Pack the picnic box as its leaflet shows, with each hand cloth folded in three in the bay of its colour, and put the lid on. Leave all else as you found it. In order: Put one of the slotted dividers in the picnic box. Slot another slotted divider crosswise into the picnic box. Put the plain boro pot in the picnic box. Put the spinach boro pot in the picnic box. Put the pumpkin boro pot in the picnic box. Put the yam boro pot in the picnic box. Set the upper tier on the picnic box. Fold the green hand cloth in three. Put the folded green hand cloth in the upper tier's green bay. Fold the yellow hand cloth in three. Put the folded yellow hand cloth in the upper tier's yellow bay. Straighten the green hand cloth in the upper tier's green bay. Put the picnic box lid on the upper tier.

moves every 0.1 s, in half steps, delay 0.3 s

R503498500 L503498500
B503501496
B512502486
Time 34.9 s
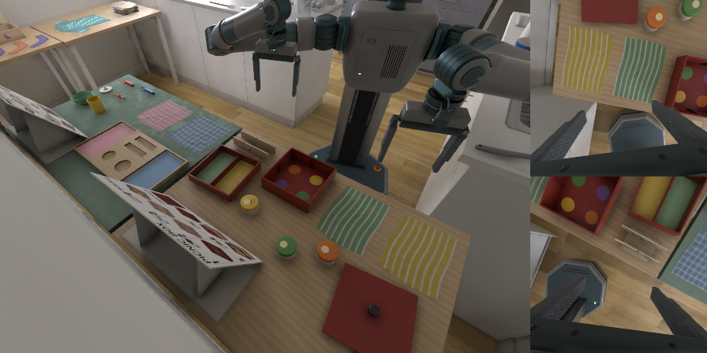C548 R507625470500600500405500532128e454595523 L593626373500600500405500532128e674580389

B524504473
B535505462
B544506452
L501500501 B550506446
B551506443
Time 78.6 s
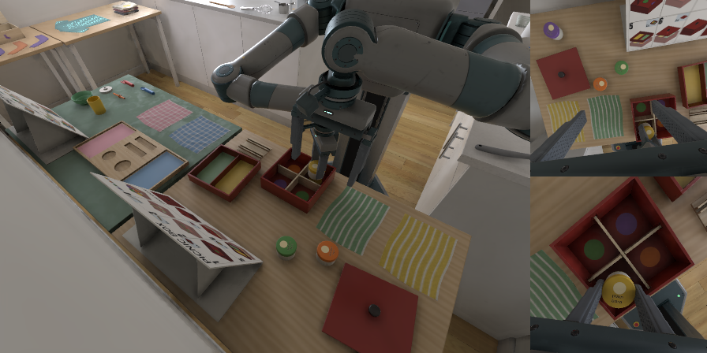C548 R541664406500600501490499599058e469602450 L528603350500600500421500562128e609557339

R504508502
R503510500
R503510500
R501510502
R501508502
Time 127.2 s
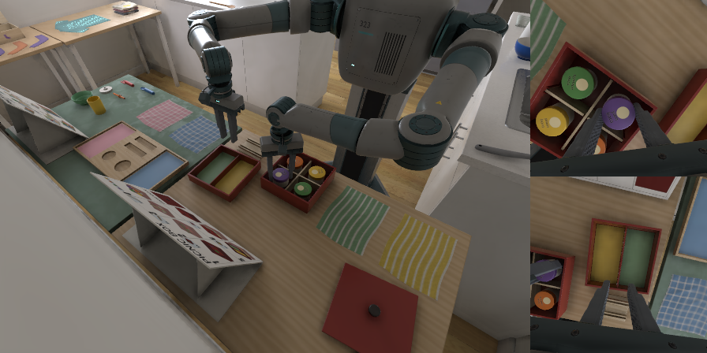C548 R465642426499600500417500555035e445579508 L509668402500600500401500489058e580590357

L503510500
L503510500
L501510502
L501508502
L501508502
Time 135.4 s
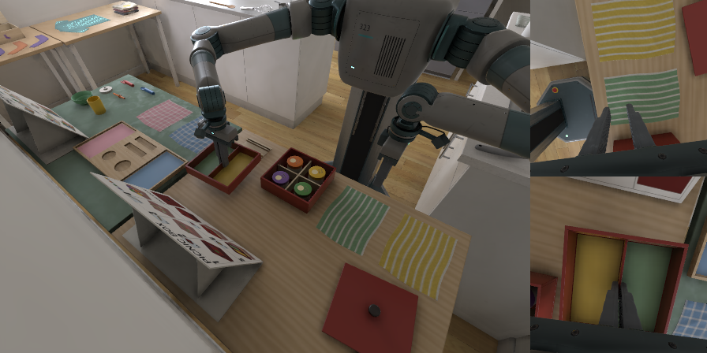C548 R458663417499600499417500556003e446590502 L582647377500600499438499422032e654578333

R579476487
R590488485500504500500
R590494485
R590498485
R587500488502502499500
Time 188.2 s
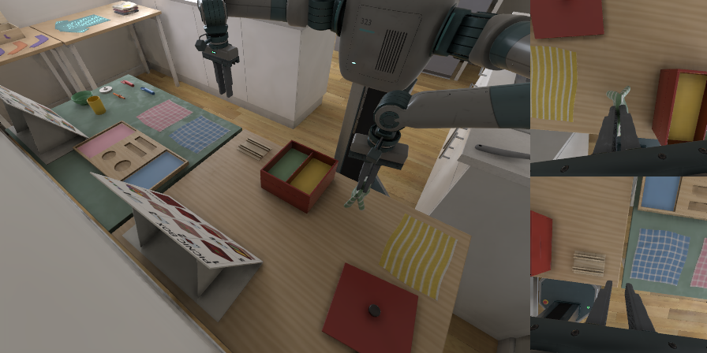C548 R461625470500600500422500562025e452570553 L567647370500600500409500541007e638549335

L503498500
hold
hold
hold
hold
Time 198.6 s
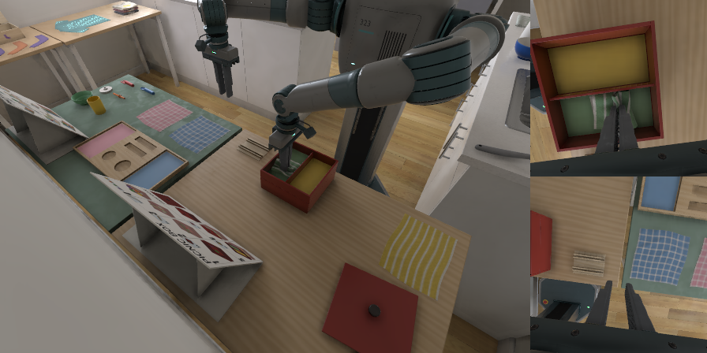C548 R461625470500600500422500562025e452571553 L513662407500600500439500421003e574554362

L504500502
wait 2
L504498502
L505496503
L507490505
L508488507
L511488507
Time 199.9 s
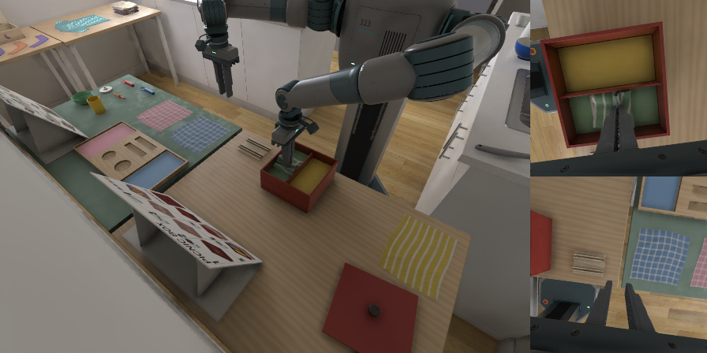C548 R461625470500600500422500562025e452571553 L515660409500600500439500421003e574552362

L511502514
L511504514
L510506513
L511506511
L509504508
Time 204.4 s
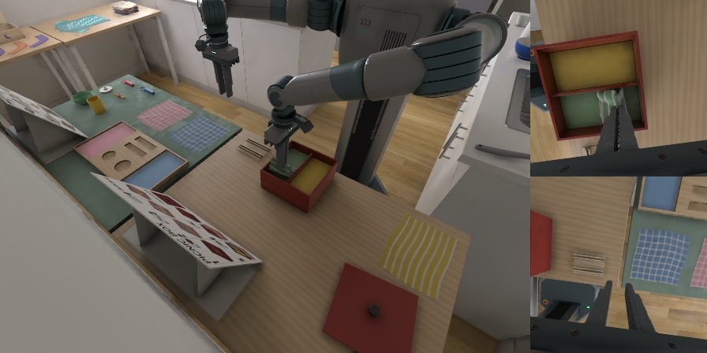C548 R461625470500600500422500562025e452570553 L510653403500600500439500421003e575550361

L512504516
L514502517
L514500517
L514498515
L514498515
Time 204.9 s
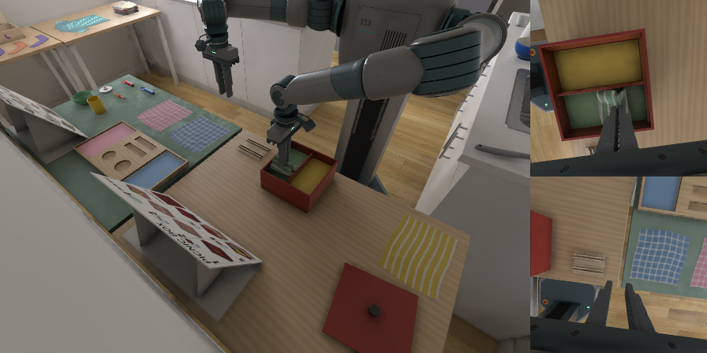C548 R461625470500600500422500562025e452570553 L512654405500600500439500421003e575550362

L515498516
L515498516
L515500516
L515500516
L514500515
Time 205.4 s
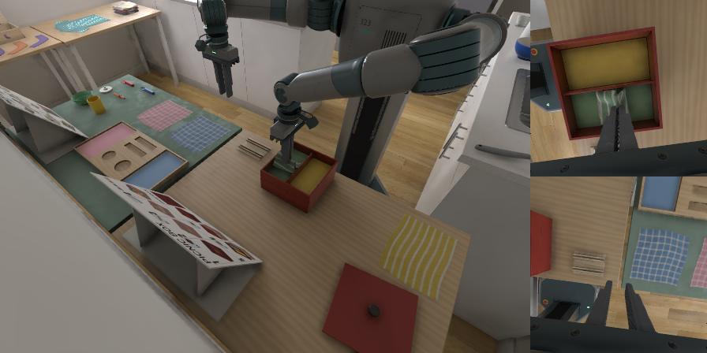C548 R461625470500600500422500562025e452570553 L514655409500600500439500421003e575549362

L513498513
L510498510
L508498507
hold
hold
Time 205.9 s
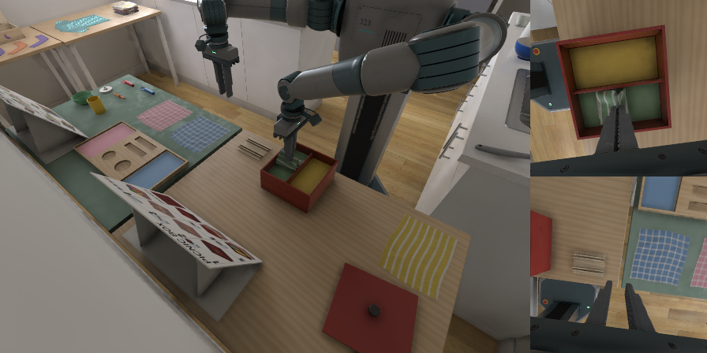C548 R461625470500600500422500562025e452570553 L517655412500600500439500421003e575548362

hold
L502498499
L500496497
L498494494
L496490488
L493488488e501494502
L492486486
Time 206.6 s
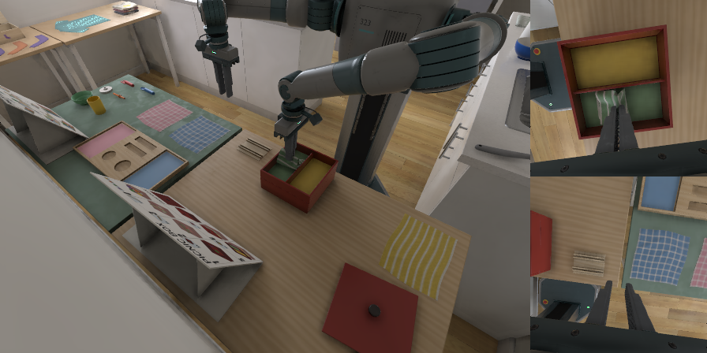C548 R461625470500600500422500562025e452570553 L517655412500600500439500421003e575548362

L493488488
L492488486
L492488486
L493488488
L494488489
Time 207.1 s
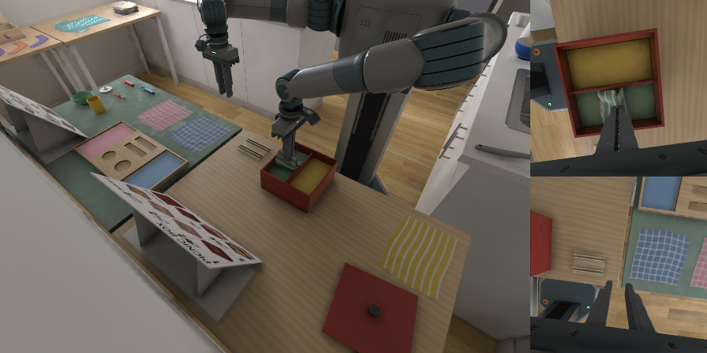C548 R461625470500600500422500562025e452571553 L515652409500600500439500421003e575547362

L495488491
L497490492
hold
hold
hold
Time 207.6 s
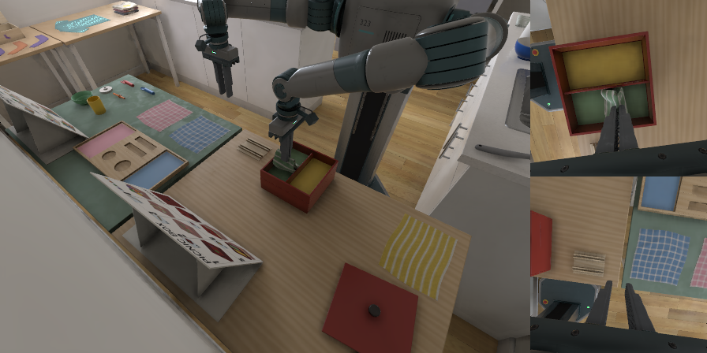C548 R461625470500600500422500562025e452571553 L513650407500600500439500421003e576546362

L502494499
L499488498
L496478495
L497472492
L497466492
L497464490
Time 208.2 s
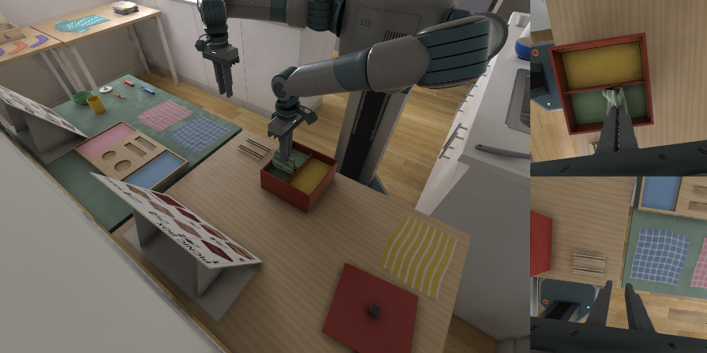C548 R461625470500600500422500562025e452571553 L512649406500600500439500421003e576546362

L495464487
L490466485
L487472480
L483478475
L479486470
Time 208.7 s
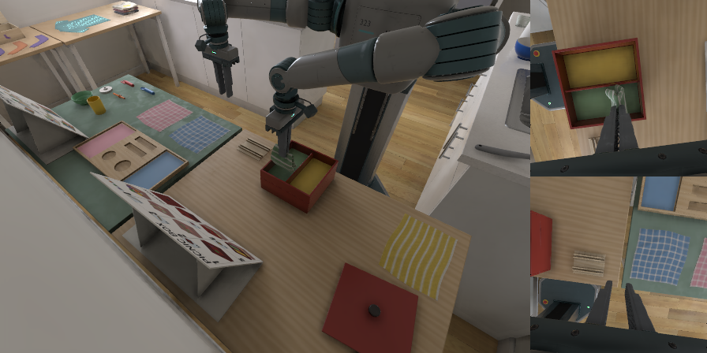C548 R461625470500600500422500562025e452571553 L511642404500600500439500421003e578543362

L479492470
L479496470
L479496470
L478496469
L480498468
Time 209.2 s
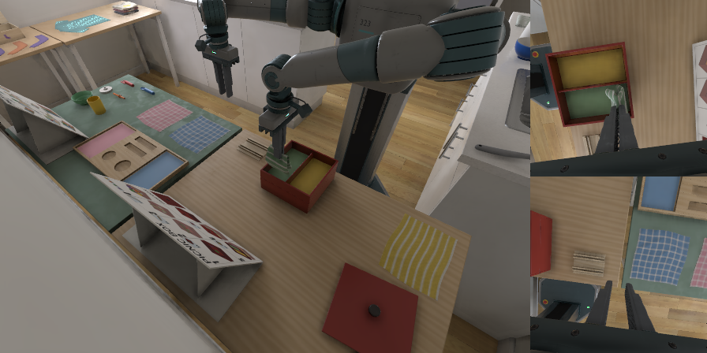C548 R461625470500600500422500562025e452571553 L506638398500600500439500421003e578542361

L483506472
L488514481
L497522492
L500524500e489512506
L505524506
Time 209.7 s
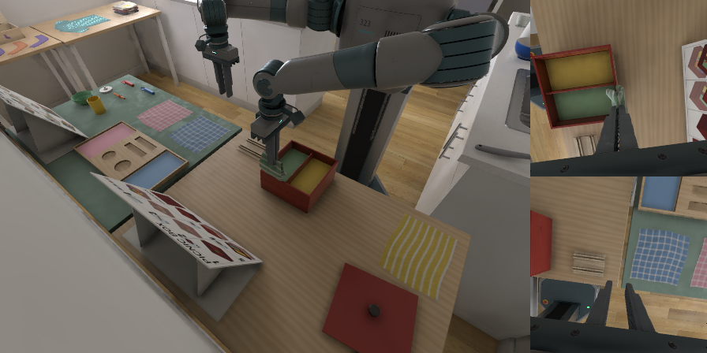C548 R461625470500600500422500562025e452571553 L501639391500600500439500421003e577545361

L507520509
L510516513
L513512513
L515508516
L516506518
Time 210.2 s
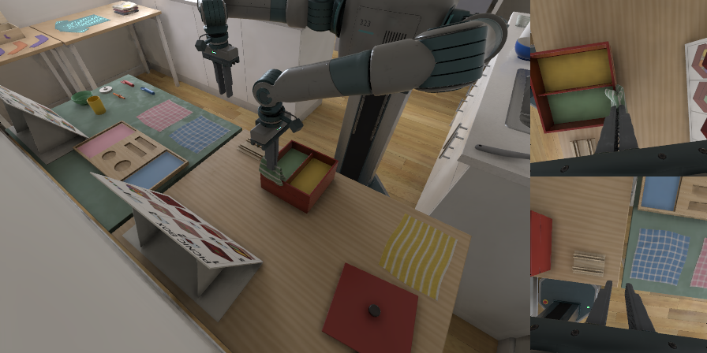C548 R461625470500600500422500562025e452571553 L501644392500600500439500421003e576547362

L518502519
L519502518
L518500516
L515502513
L513500510
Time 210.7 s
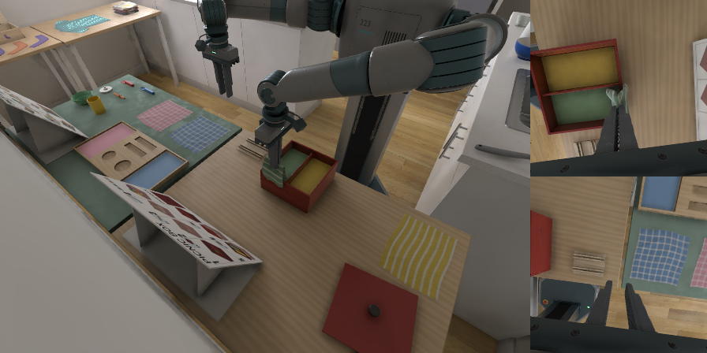C548 R461625470500600500422500562025e452571553 L504646395500600500439500421003e576548361

L511500507
hold
hold
hold
L503502500
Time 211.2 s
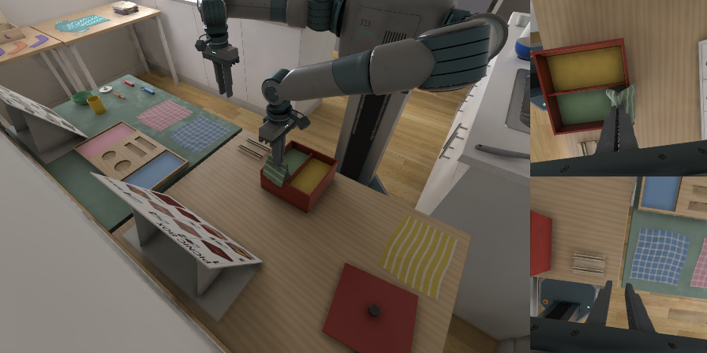C548 R461625470500600500422500562025e452571553 L506647398500600500439500421003e577547361

L502504499
L500508497
L497508492
L494508489
L493508488
L492506486
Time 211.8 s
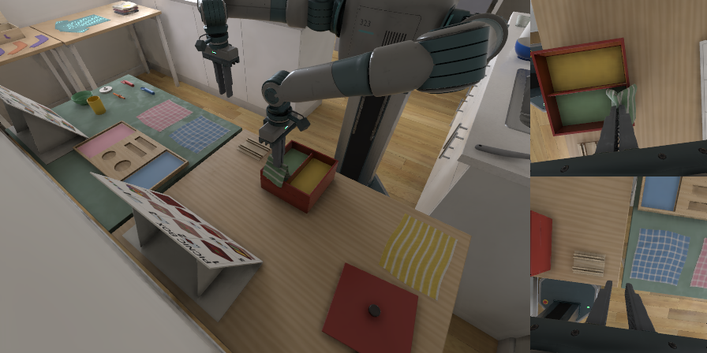C548 R461625470500600500422500562025e452571553 L506648397500600500439500421003e577548361

L492506486
L491506489
L491508489
L493510491
L493510491
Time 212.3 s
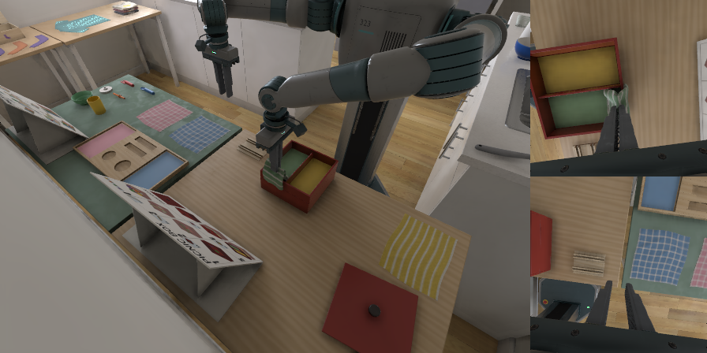C548 R461625470500600500422500562025e452571553 L504650395500600500439500421003e576550361

L494508489
L495508491
L497506492
hold
hold
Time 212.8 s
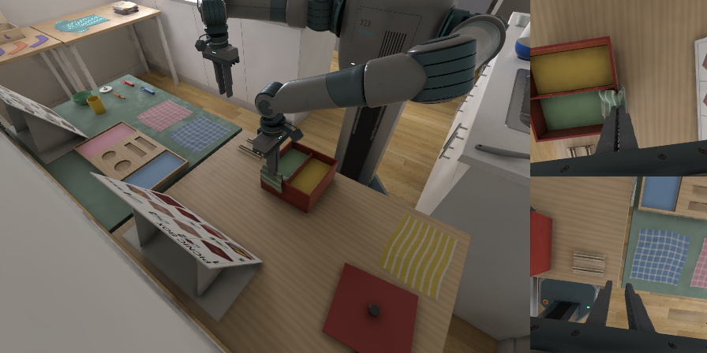C548 R461625470500600500422500562025e452571553 L502652392500600500439500421003e575553361

hold
L503500500
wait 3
L505500503
L509500508
L513500513
L515502516
L514502517
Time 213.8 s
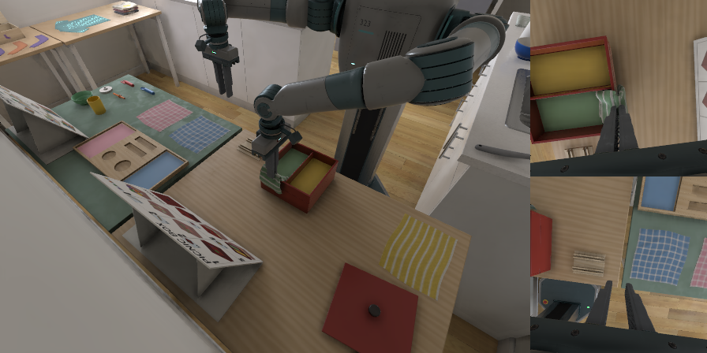C548 R461625470500600500422500562025e452571553 L501653392500600500439500421003e575554361

L515504519
L515504519
L516506520
L515506519
L516508518
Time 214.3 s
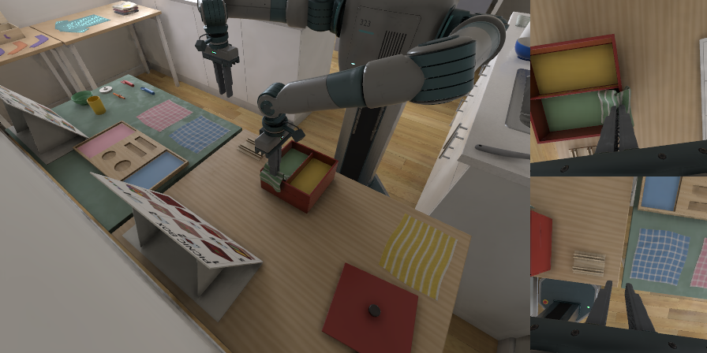C548 R461625470500600500422500562025e452571553 L503654395500600500439500421003e575553361

L517508515
L515510513
L514510515
L514510517
L514510517
